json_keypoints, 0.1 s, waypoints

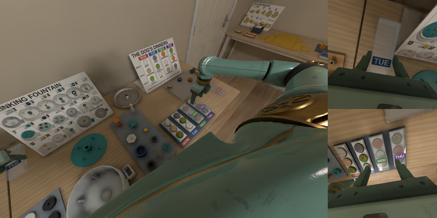R 352 -431 162, 0 0 -100, 18 -98 0, 69. L 546 483 91, 37 7 -93, 19 -98 0, 58. Base. Camera 94 -40 637, 50 -32 -80, -54 -84 0
{"right": {"points": [352.5, -431.5, 282.4, 344.4, -387.5, 162.5, 360.5, -475.4, 162.4]}, "left": {"points": [501.8, 473.7, 202.0, 553.7, 444.2, 90.8, 539.0, 521.1, 91.1]}, "base": [0.0, 0.0, 0.000]}

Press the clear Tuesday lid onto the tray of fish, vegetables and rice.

{"right": {"points": [353.0, -431.5, 282.5, 344.2, -387.7, 162.5, 360.5, -475.5, 162.5]}, "left": {"points": [483.9, 426.7, 254.3, 534.3, 402.2, 142.9, 521.7, 468.8, 143.1]}, "base": [0.0, -0.1, 0.000]}
